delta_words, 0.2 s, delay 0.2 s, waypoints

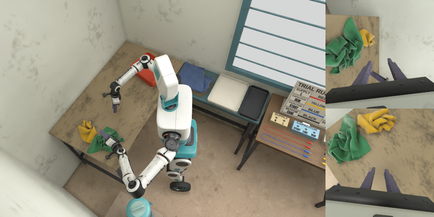R -462 1683 1025, -21 97 -16, -30 9 95, 36. L -480 1577 756, -60 34 73, -43 -90 7, 60. Base. Camera 2596, -4 85 52, 100 4 0

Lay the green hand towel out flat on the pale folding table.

R up 1 near 1 L right 18 down 32 near 56 tipaway 21 ccw 28 tipright 27 B499500500
